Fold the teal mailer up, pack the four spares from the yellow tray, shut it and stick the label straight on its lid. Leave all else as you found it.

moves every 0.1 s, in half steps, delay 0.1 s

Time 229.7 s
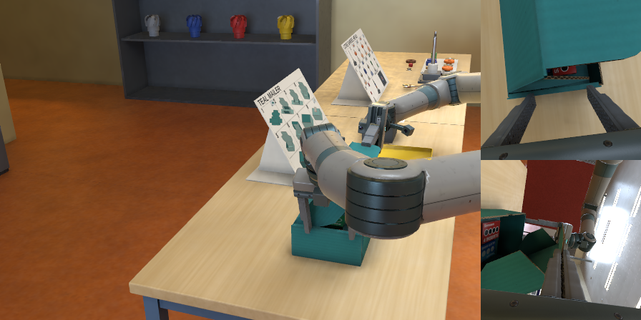C522 R576632576463500407507400498002e670625688 L548665528512594531593500464090e551591423

Re481452506
Re480452504
Re477452503
Re476450502
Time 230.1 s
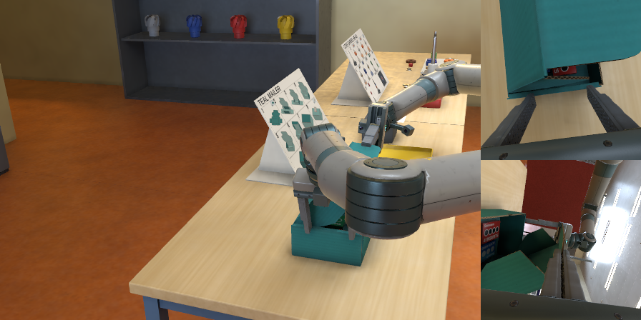C522 R576632576463500407507400498002e668617689 L548665528512594531593500464090e551590423

Re476450502
hold
Re479468500
Le497502504
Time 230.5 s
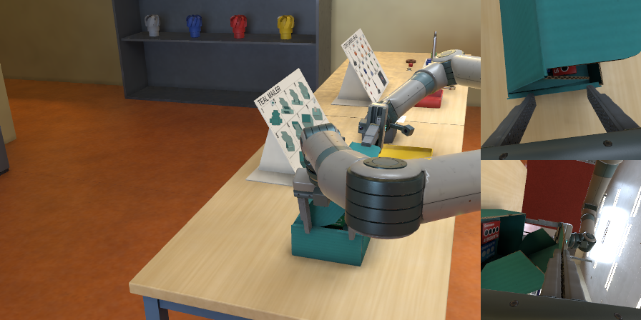C522 R576632576463500407507400498002e666611690 L548665528512594531593500464090e551591423

hold
hold
hold
hold
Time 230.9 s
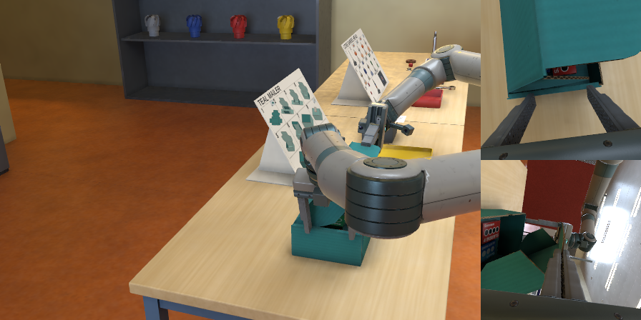C522 R576632576463500407507400498002e665608690 L548665528512594531593500464090e551590423

R501506497503498505500
R503508496506498511500
R504514495509498520500
R506520494512498526500
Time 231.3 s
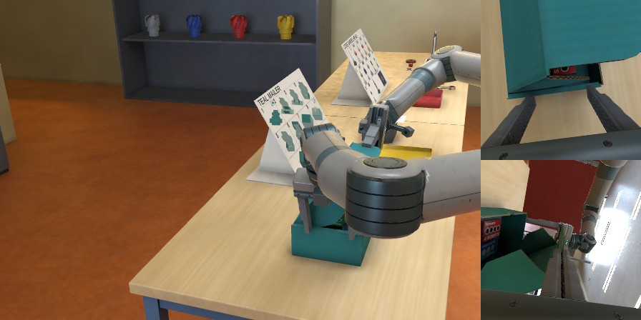C522 R577633576463500407513401495002e665609690 L548665528512594531593500464090e551590423

R508524493513498532500
R506526494514500534500
R505526493515500535500
R503526494515500535500
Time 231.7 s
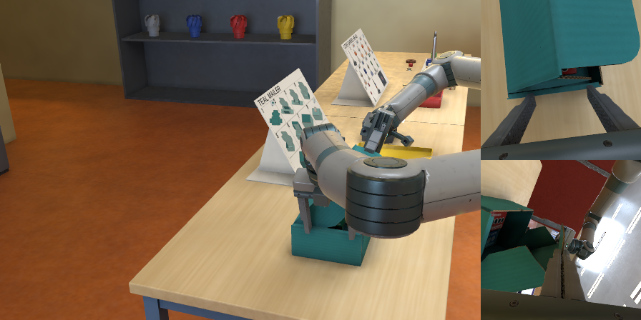C522 R578637576464499407532406488002e667614690 L548665528512594531593500464090e551590423

R502526495515500535500
R499526494515500535500
R499526494516500534500
R499526494516500534500
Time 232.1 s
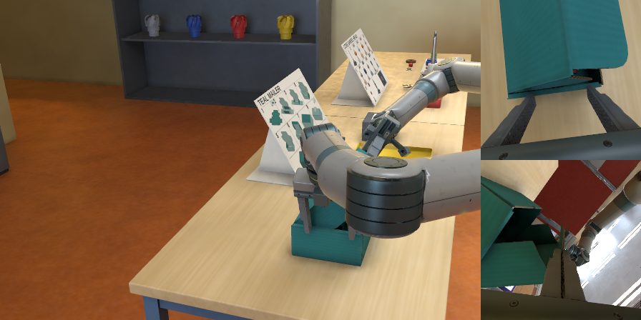C522 R579641575464499407552417481002e668619689 L548665528512594531593500464090e551590423

R499526494515500535500
R499526494515500535500
R499528494515500535500
R499528494515502535500
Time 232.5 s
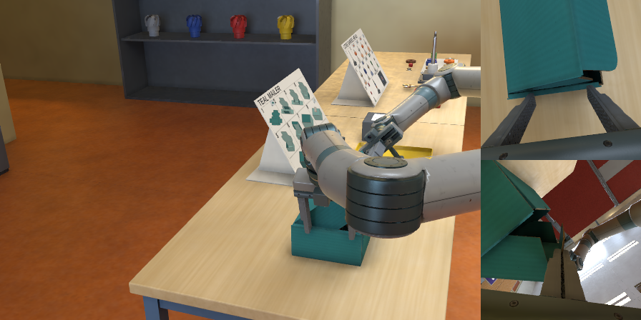C522 R580645575464499407569432474002e669624688 L548665528512594531593500464090e551590423

R499528494515502535500
R497528495515502535500
R497528495514502534500
R497528495513502532500
